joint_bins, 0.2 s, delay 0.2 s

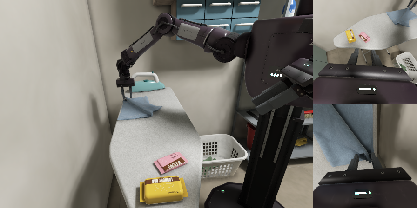R joints -12 114 -67 60 -16 53 41, 163 -803 914, 0 0 -100, 71 -71 0, 38. L joints 90 44 -67 135 -63 -2 -65, 374 -48 1115, 26 -68 -68, -93 -36 0, 38. Torso joints 718. Camera 783 -12 1269, -69 -60 -39, -64 77 -4

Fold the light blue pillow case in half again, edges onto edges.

144 155 114 169 133 116 135 96 128 128 128 128 128 128 128 88 128
